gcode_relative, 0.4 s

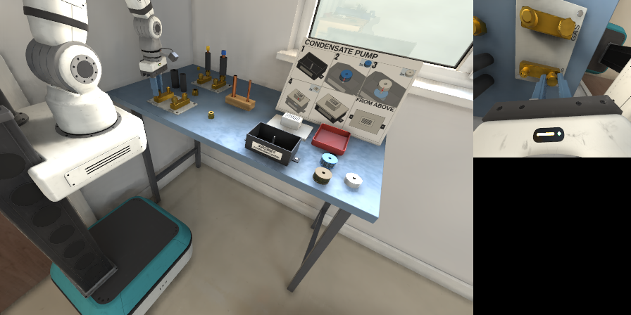R 356 57 849, 0 0 -100, -94 -34 0, 21. Camera -177 -624 1222, 67 36 -64, 54 -84 9

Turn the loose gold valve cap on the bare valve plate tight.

G91 G1 X0.3 Y0.0 Z-0.1 A0.0 B0.0 C-25.0 S17.7
